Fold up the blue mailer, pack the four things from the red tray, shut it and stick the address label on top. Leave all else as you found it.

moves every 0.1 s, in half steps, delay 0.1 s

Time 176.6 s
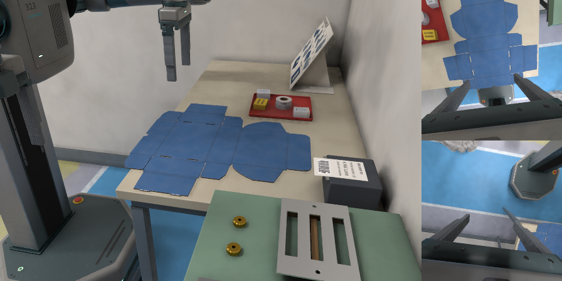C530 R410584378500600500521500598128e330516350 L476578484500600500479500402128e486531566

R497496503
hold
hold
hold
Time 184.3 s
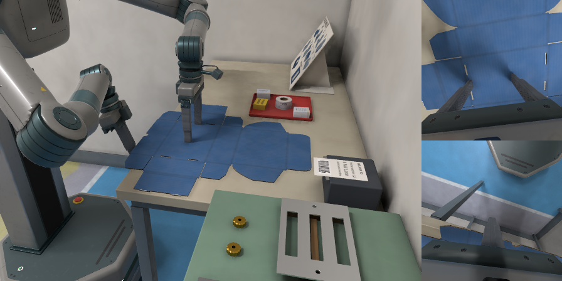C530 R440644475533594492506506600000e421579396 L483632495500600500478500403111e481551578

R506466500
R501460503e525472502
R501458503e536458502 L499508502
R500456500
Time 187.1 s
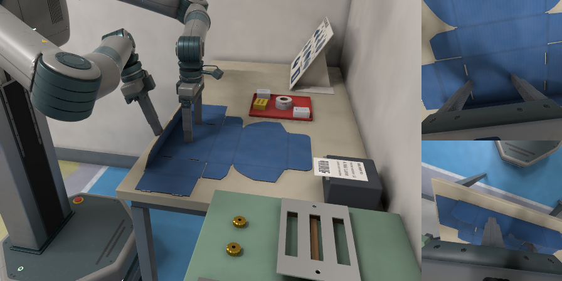C530 R460620471533594493506506600000e434553392 L483632495500600500478500402112e481552578

R459496510
R457496511
R459496511
R459494511
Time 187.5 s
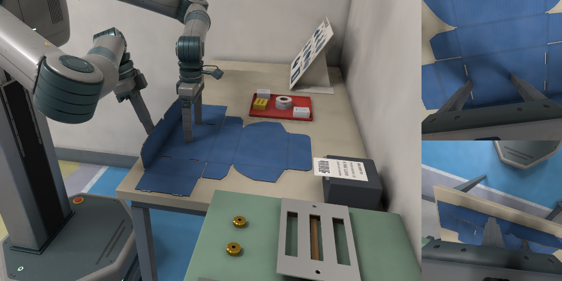C530 R452620473533594492506506600000e435555394 L483632495500600500478500402112e481552578

R470496510
hold
hold
hold
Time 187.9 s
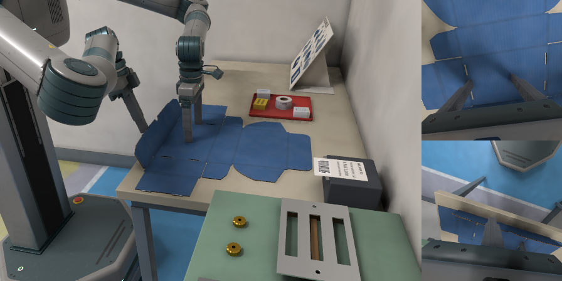C530 R449619474533594492506506600000e435556395 L483632495500600500478500402112e481552578

R517500496
R536500491
R551502486
R555506486
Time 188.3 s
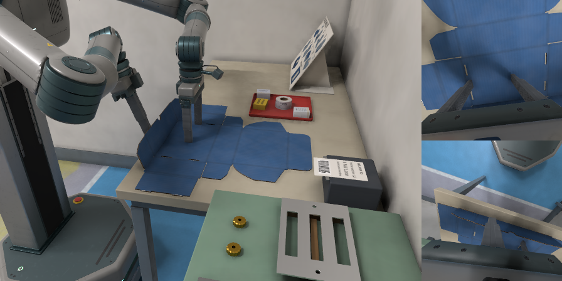C530 R453620473533594492506506600000e435554394 L483632495500600500478500402112e481552578

R553508487
R548512487
R537516489
R527516492
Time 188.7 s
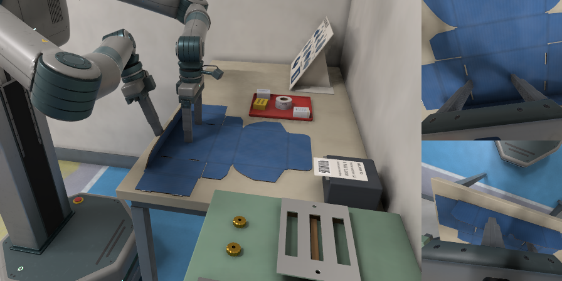C530 R462621471533594493506506600000e434553392 L483632495500600500478500402112e481552578

R516512493
hold
hold
R501502498
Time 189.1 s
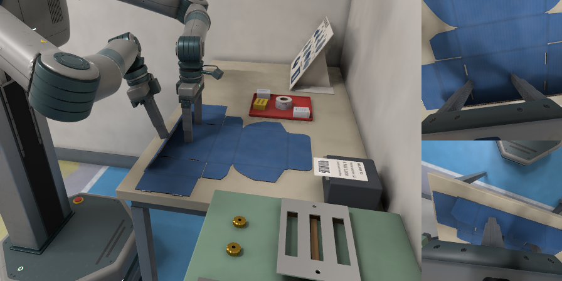C530 R464623470533594493506505600000e434553391 L483632495500600500478500402112e481552578

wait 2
R478494491
R458488481500502500500
R441490470503508503500
R440500461507518505500
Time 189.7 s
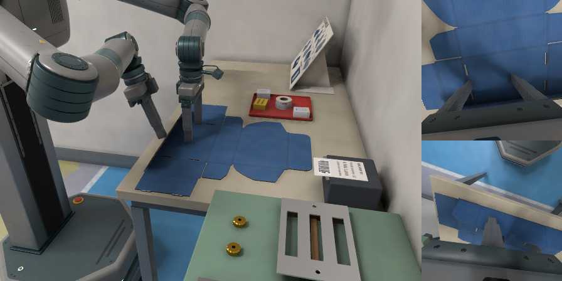C530 R460621468533594493506505600000e431553388 L483632495500600500478500402112e481552578

R444506452508524507500
R451508446509528510500
R459510442510528513500
R468512442512528513500
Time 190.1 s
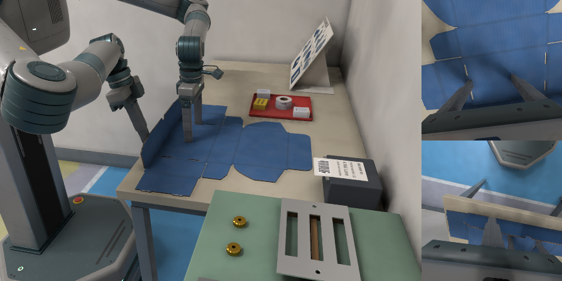C530 R450622460528596494520501598000e422554379 L483632494500600500478500402112e481552578

R477516439509528515500
R483520441509526515500
R489514459506518511500
R496506479502510505500
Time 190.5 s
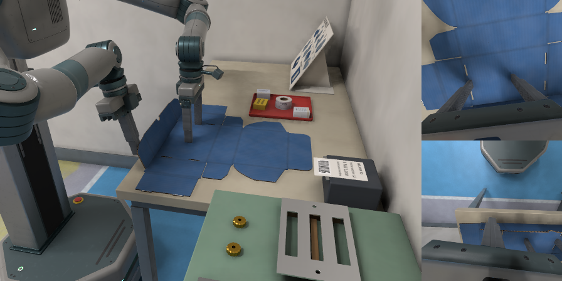C530 R447625449518598496536497593000e412553370 L483632494500600500478500402111e481552578

hold
hold
hold
hold
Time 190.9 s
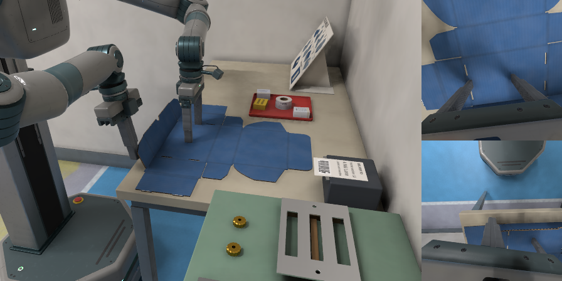C530 R446626448517598496539497592000e411552370 L483632494500600500478500402111e481552578

hold
R499500504
hold
hold
R499498502
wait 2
R517498500506500496500
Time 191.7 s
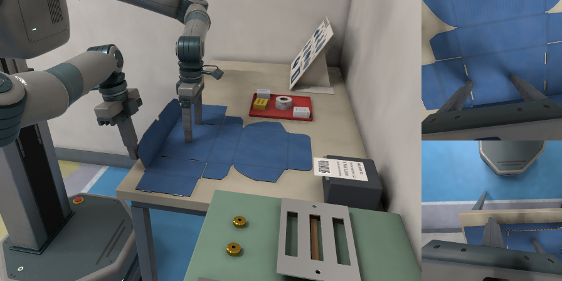C530 R446626448517598496539497592000e411553370 L483632494500600500478500402112e481552578

R537496500514498493500
R548494500520498493500
R549490501526498495500
R549486507527498498500
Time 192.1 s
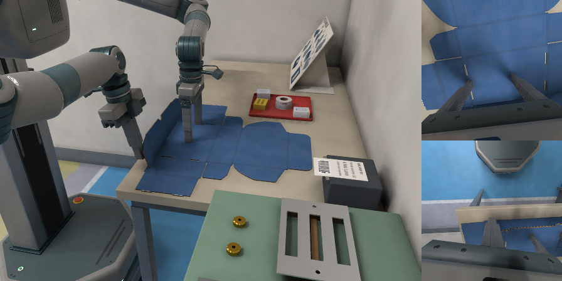C530 R452626448520598504538488592000e407551366 L483632494500600500478500402112e481552578

R549484511528498500500
R547484523527498502500
R542484530529496503500
R536488538527496507500
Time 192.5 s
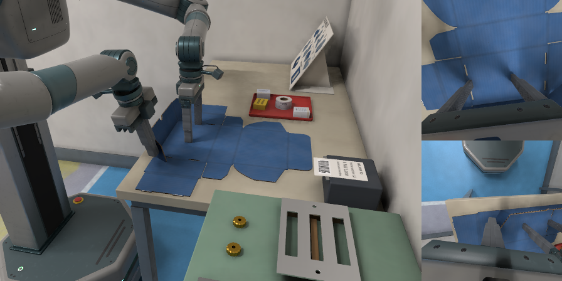C530 R460623450518596521537474589000e405549364 L483632494500600500478500402112e481552578

R530490538527496509500e514498508
R520494530519498507500
hold
hold
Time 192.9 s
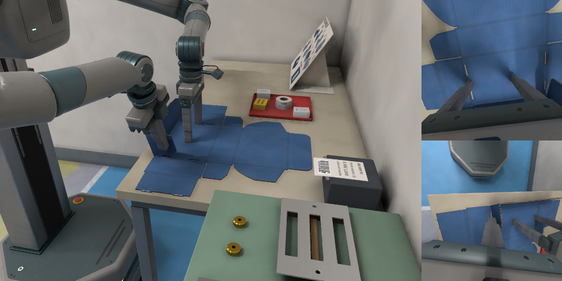C530 R465622456513593535536463586000e406549365 L483632494500600500478500402112e481552578

hold
hold
R503490460498514506500
R507482423495528513500
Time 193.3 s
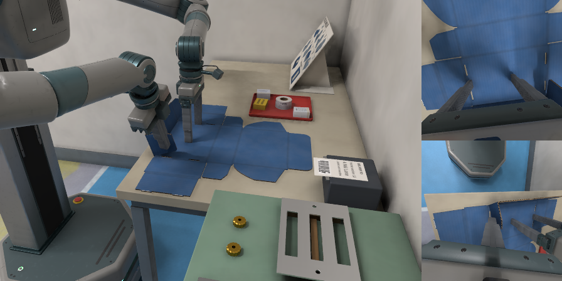C530 R466622456513593535537463585000e406548364 L483632494500600500478500402112e481552578

R514478411493540517500
R518480428493542517514
R524482451494544515507
R526484467494544515495
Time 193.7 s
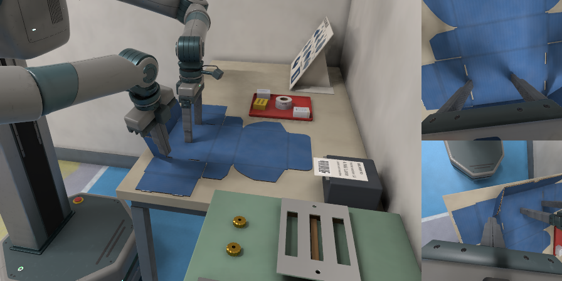C530 R468619442512595529558470575014e402544361 L483632494500600500478500402112e481552579

R527484476495544513500
R527482481495544513503
R526482483495544513500
R526484484495544513503
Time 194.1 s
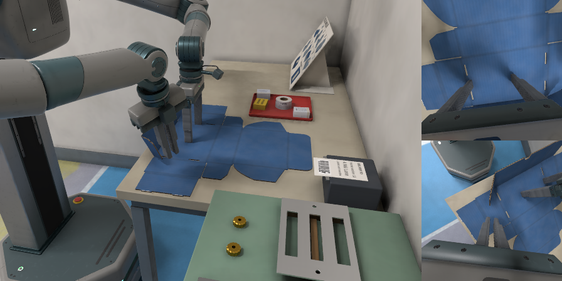C530 R473616437511597523579478557011e406543363 L483632494500600500478500402112e481552578

R528486485496544511500
R527486487496544511503
R527488487496544511500e530488516
R528490490496544511503
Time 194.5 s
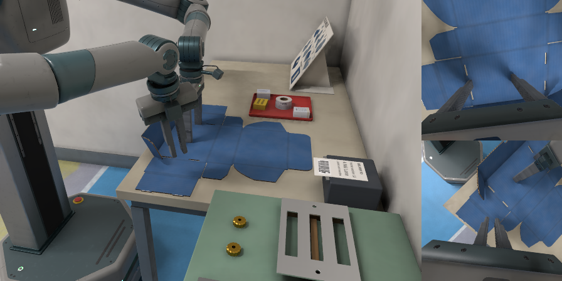C530 R478614434509598518593485534017e410542365 L483632494500600500478500402112e481552578

R530492490495546513500
R531494493495546513503
R532496496496544509500
R532498496497544507500
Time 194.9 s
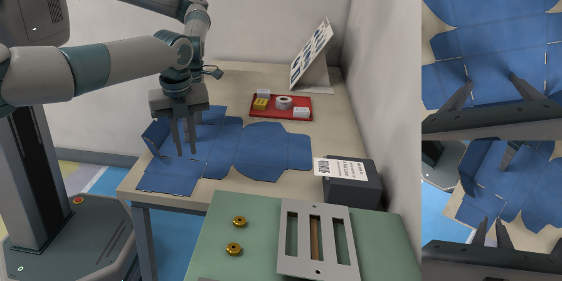C530 R484613432505599514600494507023e416540369 L483632494500600500478500402112e481551578

R532500496500546506500
R532500496500546504505
R534502496499546504500
R534504496499546504503
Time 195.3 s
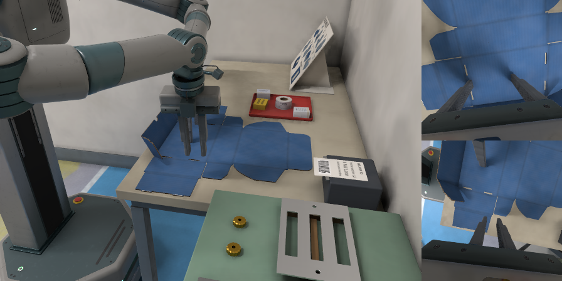C530 R489613431505599512598498480028e419541372 L483632494500600500478500402112e481551578

R534504496499546504500
R533506498499546504503
R534506501499546504500
R536506502498546506503
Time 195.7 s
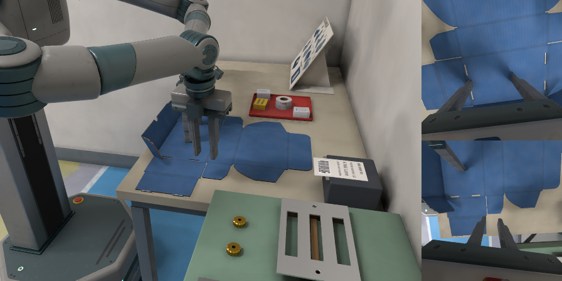C530 R496614430505599510588500453034e423542376 L483632494500600500478500402112e481551578

R538506502500546506500
R538506502499546504503
R538508502499546504500
R538510502499544504503
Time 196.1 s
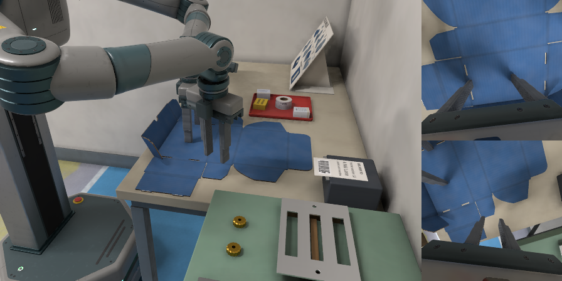C530 R502615431504600508571503430040e428543381 L483632494500600500478500402112e481551578

R540512503499546504500
R540512503499546504503
R540510501499546504500
R540510501499546504500
